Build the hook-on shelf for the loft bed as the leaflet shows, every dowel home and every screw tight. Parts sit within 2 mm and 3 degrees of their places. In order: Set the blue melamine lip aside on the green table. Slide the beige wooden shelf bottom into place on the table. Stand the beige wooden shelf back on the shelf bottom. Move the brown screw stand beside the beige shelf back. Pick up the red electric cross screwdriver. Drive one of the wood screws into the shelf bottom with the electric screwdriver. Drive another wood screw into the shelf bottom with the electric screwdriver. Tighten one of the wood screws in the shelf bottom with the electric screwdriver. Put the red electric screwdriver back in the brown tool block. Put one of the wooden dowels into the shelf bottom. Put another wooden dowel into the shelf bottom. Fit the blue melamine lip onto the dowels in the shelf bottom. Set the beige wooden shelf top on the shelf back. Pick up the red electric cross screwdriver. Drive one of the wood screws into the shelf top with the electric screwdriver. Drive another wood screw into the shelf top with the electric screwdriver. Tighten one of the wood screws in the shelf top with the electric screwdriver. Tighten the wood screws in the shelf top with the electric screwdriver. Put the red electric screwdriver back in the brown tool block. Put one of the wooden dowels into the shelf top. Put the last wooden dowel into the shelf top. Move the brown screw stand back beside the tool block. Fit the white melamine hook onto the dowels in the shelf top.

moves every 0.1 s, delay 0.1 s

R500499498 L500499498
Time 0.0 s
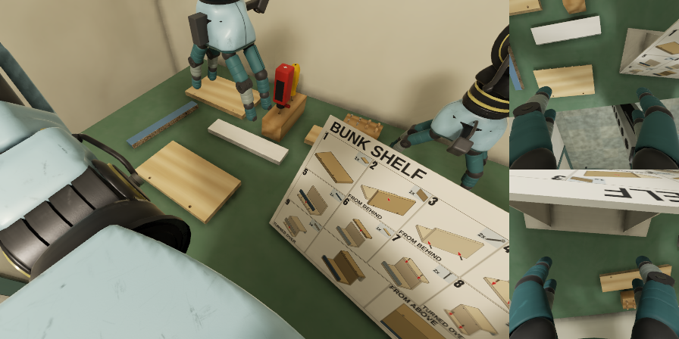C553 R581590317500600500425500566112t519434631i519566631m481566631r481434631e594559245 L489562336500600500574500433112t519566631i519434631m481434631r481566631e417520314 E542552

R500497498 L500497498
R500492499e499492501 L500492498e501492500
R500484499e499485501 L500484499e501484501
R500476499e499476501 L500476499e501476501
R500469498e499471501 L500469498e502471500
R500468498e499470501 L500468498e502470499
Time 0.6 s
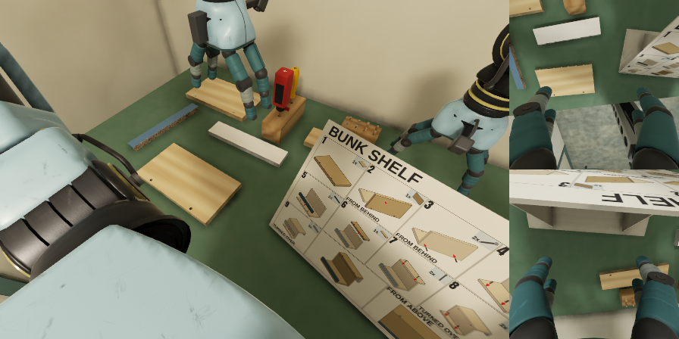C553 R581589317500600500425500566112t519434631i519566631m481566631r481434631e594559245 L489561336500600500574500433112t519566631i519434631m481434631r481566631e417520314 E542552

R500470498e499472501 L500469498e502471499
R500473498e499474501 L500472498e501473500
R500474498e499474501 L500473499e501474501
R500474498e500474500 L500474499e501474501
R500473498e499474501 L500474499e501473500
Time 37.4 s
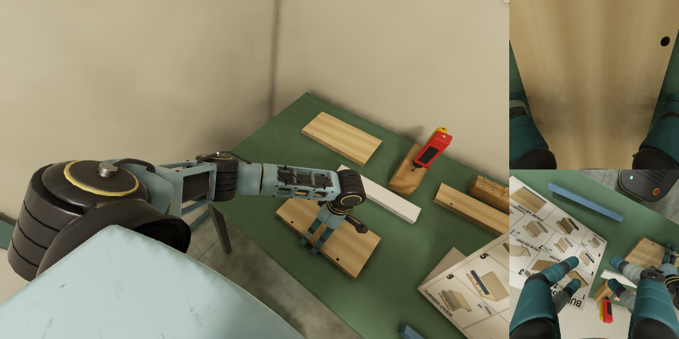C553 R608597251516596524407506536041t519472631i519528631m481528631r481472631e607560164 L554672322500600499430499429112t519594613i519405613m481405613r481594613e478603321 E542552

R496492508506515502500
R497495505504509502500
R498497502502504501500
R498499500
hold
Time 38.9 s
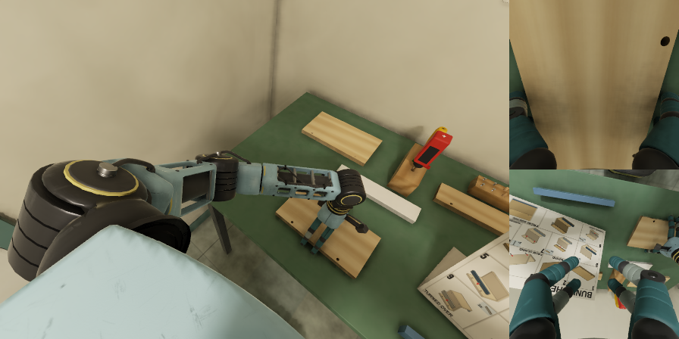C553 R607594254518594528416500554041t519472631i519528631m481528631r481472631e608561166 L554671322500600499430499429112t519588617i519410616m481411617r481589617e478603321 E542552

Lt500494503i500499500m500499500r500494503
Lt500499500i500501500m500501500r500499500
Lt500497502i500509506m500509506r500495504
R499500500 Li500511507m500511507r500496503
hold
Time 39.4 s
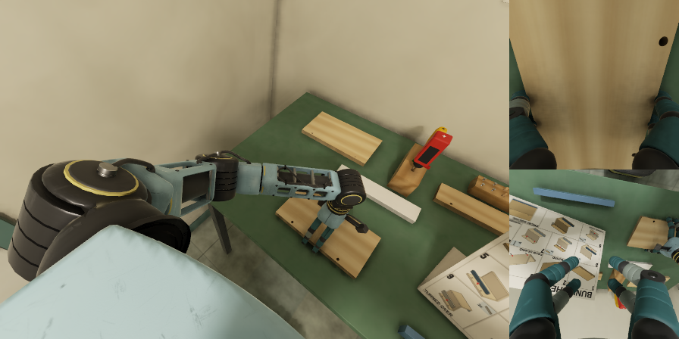C553 R607594254518594528416500554041t519472631i519528631m481528631r481472631e608561166 L554671322500600499430500429112t519583620i519413618m481413618r481584620e479603321 E542552

Li500508505m500508505
hold
hold
L498501499500504500500
L498501498500509500500
L498502496500516500500
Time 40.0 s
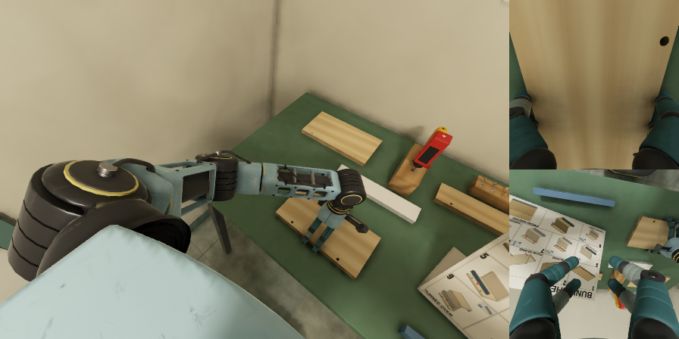C553 R607594254518594528416500554041t519472631i519528631m481528631r481472631e608561166 L554671322500600499429500430112t519584620i519414619m481415619r481584620e478603321 E542552

L499502495500521500500
L499502495500525500500
L500502495500527500500m500505503r500492505e504493503
L500502495500527500500
L500502495500527500500
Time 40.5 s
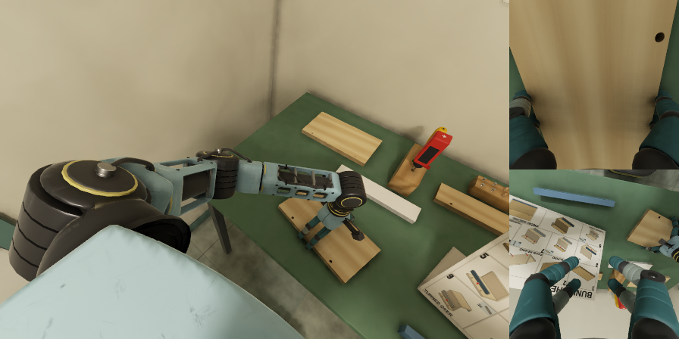C553 R607594254518594528416500554041t519472631i519528631m481528631r481472631e608561166 L554671321501600500412500453112t519583620i519414619m481416620r481586619e479603322 E542552

L499502494500527500500
L499502494500527500500
L500503494500527500500
L500503494500527500500t500498501m500503502r500491505
L501503494500527500500
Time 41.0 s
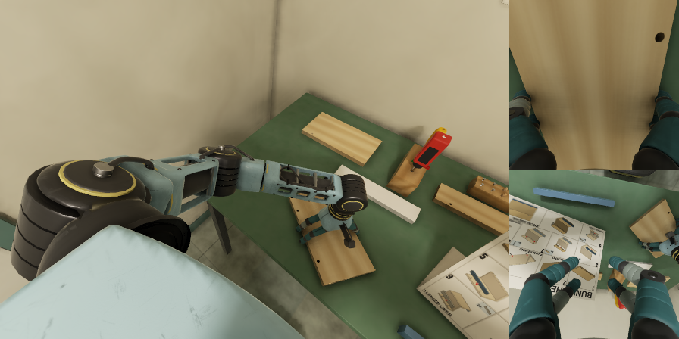C553 R607595254518594528416500554041t519472631i519528631m481528631r481472631e608561166 L555672318500600500401500488112t519583620i519414619m481416620r481586619e480601323 E542552

L501502494500527500500
L501502495500527500500
L500503496500527500500t499499501i500509506m500504503r500492505
L499503496500527500500
L499503496500527500500i500510506
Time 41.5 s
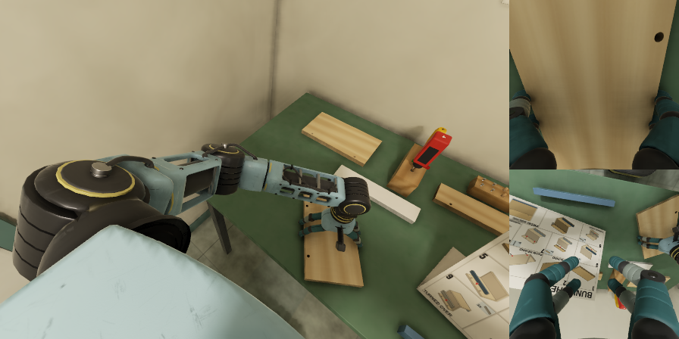C553 R607595254518594528416500554041t519472631i519528631m481528631r481472631e608561166 L556672317500600500403500524112t519583620i519413618m481415620r481585619e481599324 E542552

L499503496500528500500
L500502496500528500500
L500502496500527500500
L499502495500527500500m500503502r500491506
L499503495501527500500t500498501
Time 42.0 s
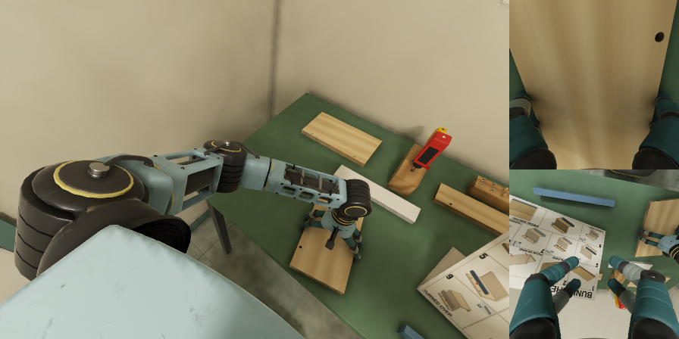C553 R607595254518594528416500554041t519472631i519528631m481528631r481472631e608561166 L556672315500600500418500557112t518584620i519414619m481416620r481585619e482598324 E542552

L499503495501527500500i500509506
L499503496501527500500e505494502
L499502496500527500500r500489506
L499502496500527500500t500499501i500510507r500490506
L499502496500527501500
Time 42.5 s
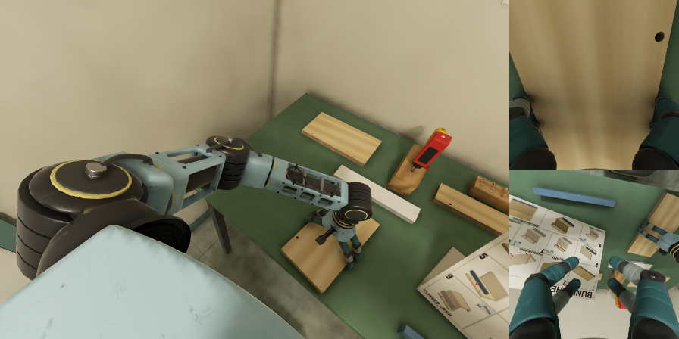C553 R607595254518594528416500554041t519472631i519528631m481528631r481472631e608561166 L557672313501600500444500583112t518583620i519413618m481415620r481585619e483596325 E542552

L500503496500527501500i500511507m500503502
L500503496500527500500
L500503495501527500500
L499502495501528500500
L499502495501528500500m500502502
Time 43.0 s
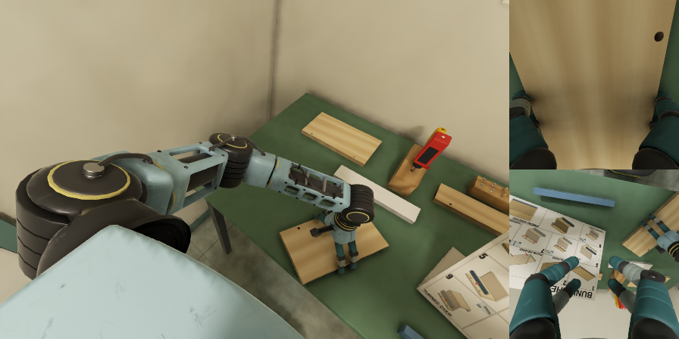C553 R607595254518594528416500554041t519472631i519528631m481528631r481472631e608561166 L557672311500600500477500597112t518584620i519413618m481415620r481585619e485595326 E542552

L499502495500527500500i500512507
L500502495500527500500
L500502494500527500500
L500502494501527500500i500511507r500490506
L500502494501527500500m500502501
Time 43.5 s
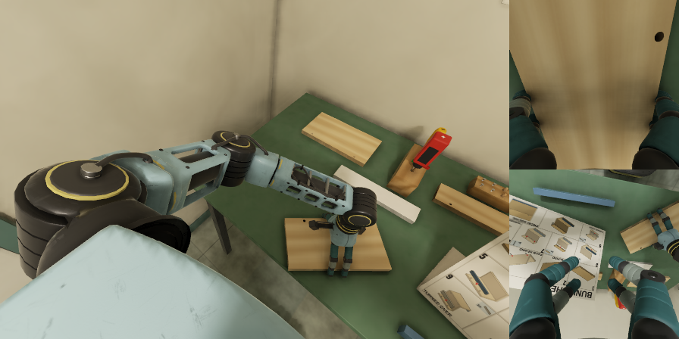C553 R607595254518594528416500554041t519472631i519528631m481528631r481472631e608561166 L558672309500600500513500599112t518584620i519414619m481415620r481585619e486594326 E542552

L500502495501527500500
L500502494500527500500
L500502494500527499500
L500502492500527499500
L501502492501527499500
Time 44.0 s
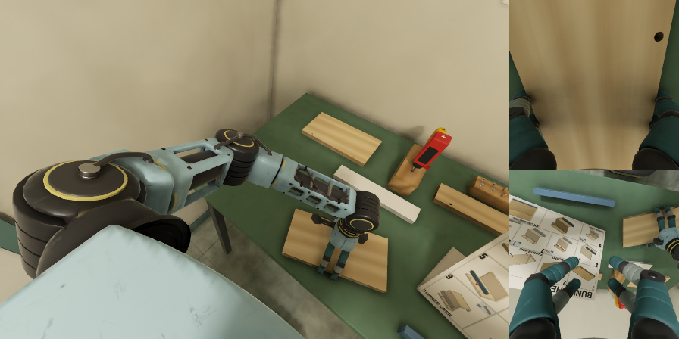C553 R607595254518594528416500554041t519472631i519528631m481528631r481472631e608561166 L558672307500600500548500588112t518584620i519414618m481415620r481585619e488593326 E542552

L501502492501527500500
L501502493501524500500e507495499
L500502495500519500500i500512508r500489507
L500502497500512499500
L499502498500507499500
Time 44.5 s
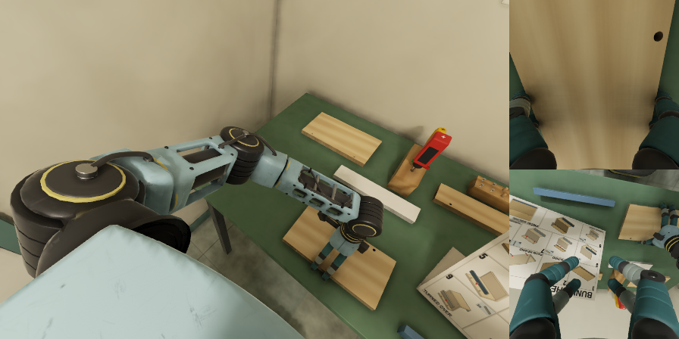C553 R607595254518594528416500554041t519472631i519528631m481528631r481472631e608561166 L559672304500600500573500569112t518584620i519413618m481415620r481585619e490591325 E542552

L499502499t501499500
Li500513508
hold
Lr500488507
Li500506504m500501501r500494504
Li500499500m500499500r500501500
Lt500503498i500497498m500497498r500503498
Lt500506497i500496497m500495497r500505497
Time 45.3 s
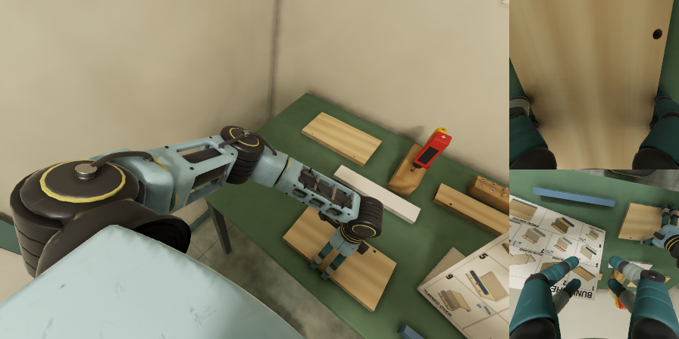C553 R607595254518594528416500554041t519472631i519528631m481528631r481472631e608561166 L559672304500600500574500567112t519583621i519411617m481414619r481587618e490591325 E542552

Lt500513491i500495496m500493494r500507494
L499500499500501500500t499511492i500495496m500494495r500507495
Lt499505496i500497498r500504497
hold
hold
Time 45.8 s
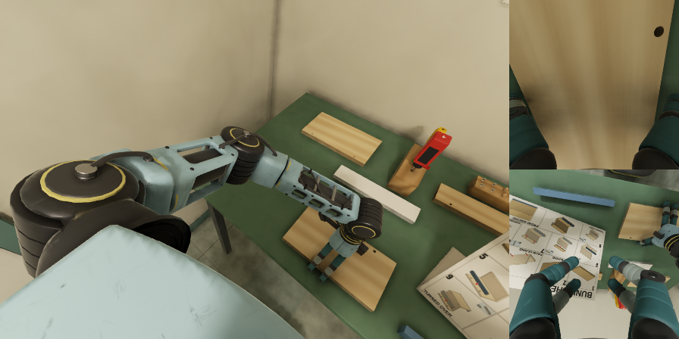C553 R607595254518594528416500554041t519472631i519528631m481528631r481472631e607561165 L559672303500600500576500565112t519595613i519405612m481406613r481595612e490591325 E542552

hold
L499495500
L499487501
L498476501
L498467501
L498464500
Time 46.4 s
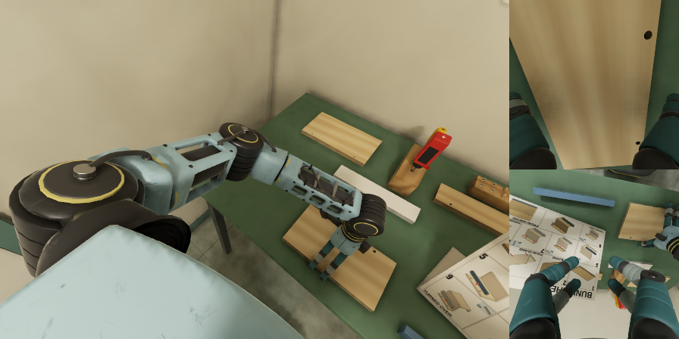C553 R607595254518594528416500554041t519472631i519528631m481528631r481472631e607561165 L559667303501600500576499565112t518595613i519405613m481406613r481595612e489590326 E542552

L499467499
L499476499
hold
L499495500
hold
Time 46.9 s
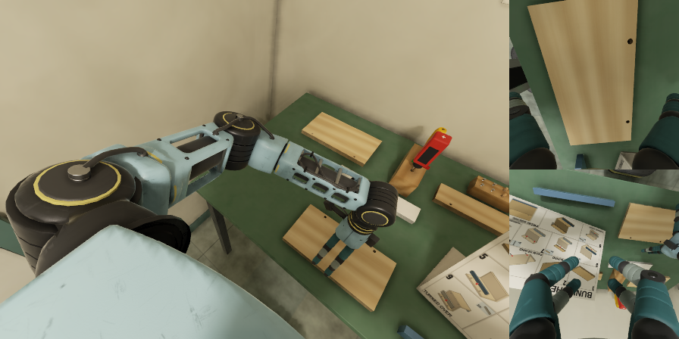C553 R607595254518594528416500554041t519472631i519528631m481528631r481472631e607561165 L559657303501600500576499566112t518595613i519405613m481406613r481595612e488585330 E542552

hold
hold
L489499508500498500500
L479500518500495500500
L465500530500492500500
L456500537500490500500
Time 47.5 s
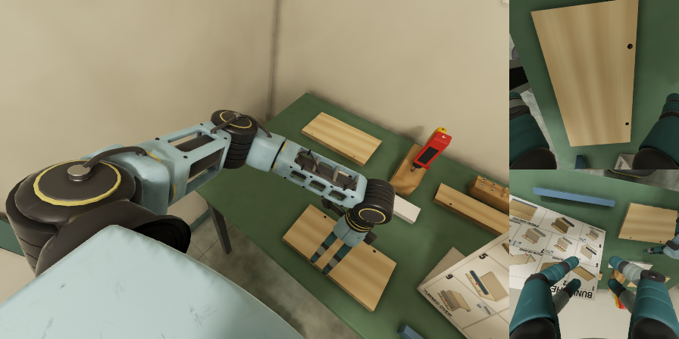C553 R607595254518594528416500554041t519472631i519528631m481528631r481472631e607561165 L556657306500600500574500567112t518595613i519405613m481406613r481595612e485585331 E542552

L450500542500488500500
L448500545500488500500e447488517
L449500546500488501500
L450499547500488501500
L451499547500488501500
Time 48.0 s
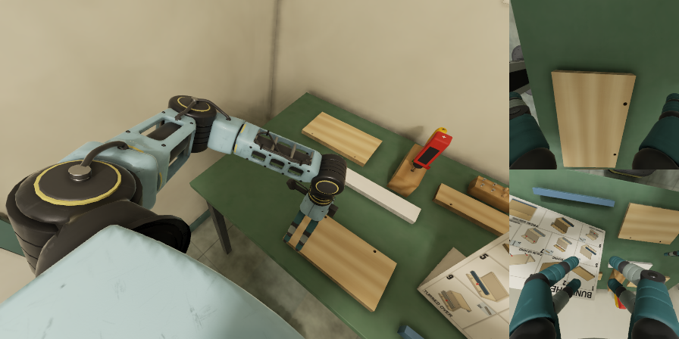C553 R607594254518594528416500554041t519472631i519528631m481528631r481472631e608561165 L536656325501600501561499579112t518595613i519405613m481406613r481595612e461580339 E542552

L450500546500488500500
L450500546500487500500
L450500545500487500500
L450499546500488501500
L450499546500488501500
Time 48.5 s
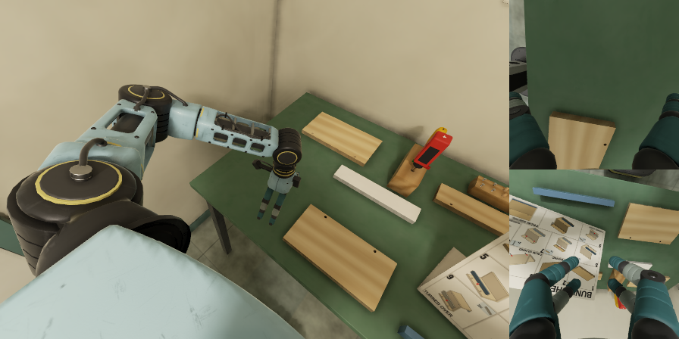C553 R607594254518594528416500554041t519472631i519528631m481528631r481472631e608561165 L518656342501600500547499588112t518595613i519405613m481406613r481595612e444576339 E542552

L449499546500488501500
L449499546500488500500
L449499547501488500500
L449499547501488500500
L449499547501487500500
